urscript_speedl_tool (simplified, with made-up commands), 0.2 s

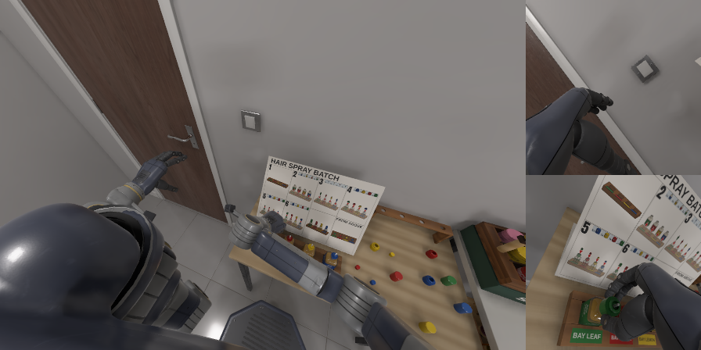R 23 624 285, 1 100 0, 66 0 75, 22, tips 15 27 124, 24 64 126, 7 65 125, -10 42 56, -22 41 51. L -285 438 403, 27 71 66, -27 71 -65, 96, tips 15 12 123, 21 -106 124, 4 -106 125, -13 -107 122, -28 -104 102. Base. Camera 731, 0 74 67, 100 0 0

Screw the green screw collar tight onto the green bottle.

right: speedl(in_tool([0.000, 0.000, 0.000, 0.00, 0.00, 0.00]), a=5)
right: rq_move(235)
right: set_thumb([-0.003, -0.010, 0.005])
right: set_index([0.002, 0.006, 0.001])
right: set_middle([-0.001, 0.005, 0.005])
right: set_ring([0.000, 0.000, 0.000])
right: set_little([0.000, 0.000, 0.000])
left: speedl(in_tool([0.000, 0.000, 0.000, 0.00, 0.00, 0.00]), a=5)
left: rq_move(0)
left: set_thumb([0.000, 0.000, 0.000])
left: set_index([0.000, 0.000, 0.000])
left: set_middle([0.000, 0.000, 0.000])
left: set_ring([0.000, 0.000, 0.000])
left: set_little([0.000, 0.000, 0.000])
set_base([0.000, 0.000, 0.00])
